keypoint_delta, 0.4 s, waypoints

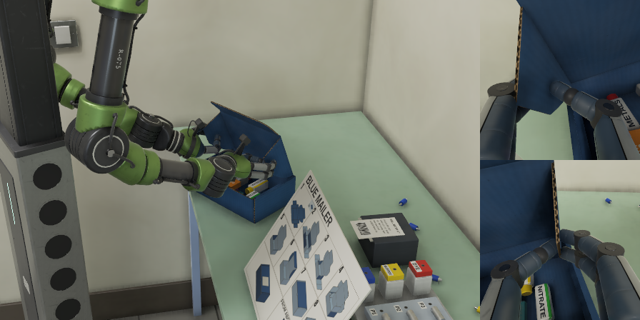R 75 903 1603, 77 32 55, 57 5 -82, 0, tips 0 -8 143, 12 6 146, -12 6 145. L -61 910 1773, 67 21 71, 58 45 -68, 0, tips 0 -3 138, 12 -19 150, -12 -15 145. Base. Camera 1043, 0 48 87, 100 0 0

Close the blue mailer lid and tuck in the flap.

R490525497510474498510473498t500523487i500480490m500483491 L497504499499503499499503499t500504500i500500499m500496500
